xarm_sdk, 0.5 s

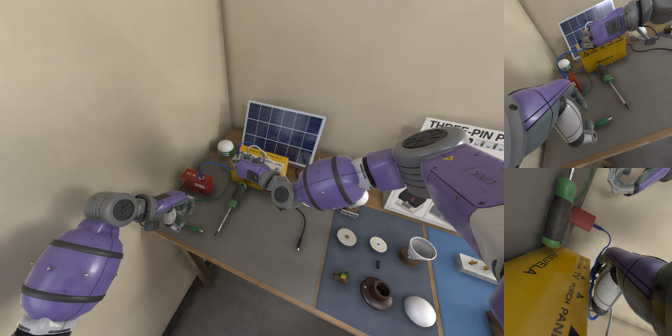R 616 -150 110, 95 -26 -17, 28 96 7, 7, tips 17 31 106, 18 62 107, 7 44 70, -10 41 63. L 474 78 45, -12 -17 -98, -81 58 0, 12, tips 17 -28 106, 18 -66 108, 6 -43 74, -10 -40 66. Base. Camera 135 -23 574, 66 -19 -72, -28 -96 0
right.set_servo_cartesian([616.4, -149.7, 109.7, 158.9, 79.4, 143.1])
right.set_gripper_position(59)
right.move_thumb(17.0, 31.4, 106.2)
right.move_index(17.9, 62.4, 107.2)
right.move_middle(6.6, 43.5, 70.1)
right.move_ring(-10.4, 40.9, 62.9)
left.set_servo_cartesian([474.1, 77.7, 44.5, -180.0, -12.0, -125.8])
left.set_gripper_position(103)
left.move_thumb(17.0, -28.1, 106.4)
left.move_index(17.8, -66.1, 108.1)
left.move_middle(6.4, -43.3, 74.2)
left.move_ring(-9.9, -40.3, 65.7)
base.move(0.0, 0.0, 0.0)

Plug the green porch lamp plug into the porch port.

right.set_servo_cartesian([586.1, -141.3, 128.1, 167.7, 79.5, 151.2])
right.set_gripper_position(81)
right.move_thumb(17.9, 31.5, 105.5)
right.move_index(18.3, 62.8, 106.4)
right.move_middle(6.6, 43.9, 72.6)
right.move_ring(-10.3, 40.2, 64.7)
left.set_servo_cartesian([473.8, 77.9, 44.4, -180.0, -12.0, -125.8])
left.set_gripper_position(106)
left.move_thumb(16.5, -27.5, 106.4)
left.move_index(17.8, -66.3, 108.2)
left.move_middle(6.4, -43.3, 74.3)
left.move_ring(-9.8, -40.2, 65.2)
base.move(-0.1, 0.1, 0.0)
